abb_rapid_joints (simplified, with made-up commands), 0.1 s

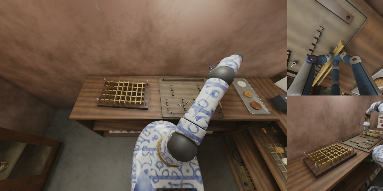R joints 34 63 -17 49 16 70 41, 537 -413 72, 0 0 -100, 1 -100 0, 0, tips 0 -11 145, 5 5 144, -4 4 145. Torso joints 497. Base. Head 0 57. Camera 10 151 728, 54 0 -84, 0 -100 0
MoveAbsJ [34.1,63.0,-17.2,48.5,16.4,70.2,41.4], v10, fine, tool0;
g_MoveTo 0.0;
Set_thumb [0.0,-11.0,145.3];
Set_index [5.0,4.7,143.9];
Set_middle [-4.4,4.3,145.4];
Set_torso [497.1];
Set_base [0.0,0.0,0.0];
Set_head [0.1,57.3];

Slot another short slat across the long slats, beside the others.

MoveAbsJ [32.3,57.6,-17.7,51.5,15.8,72.8,42.4], v300, fine, tool0;
g_MoveTo 42.4;
Set_thumb [0.0,20.3,122.8];
Set_index [-28.3,-16.2,108.6];
Set_middle [30.6,-17.8,106.5];
Set_head [0.2,57.2];
